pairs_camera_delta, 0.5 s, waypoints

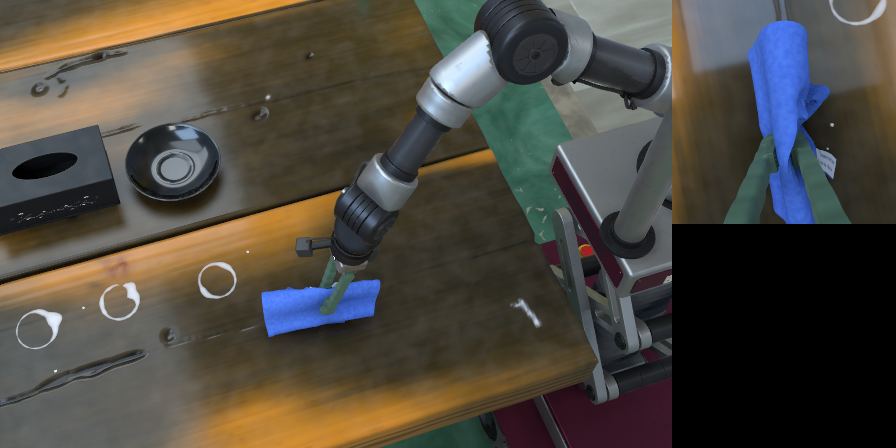R -17 130 1720, -24 57 78, -32 -81 49, 5. Camera 2354, 2 -52 -85

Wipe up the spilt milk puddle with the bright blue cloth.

position x=+5 y=-39 z=-24 rotation rx=-0.5 ry=+4.5 rz=+4.8 grip=+2
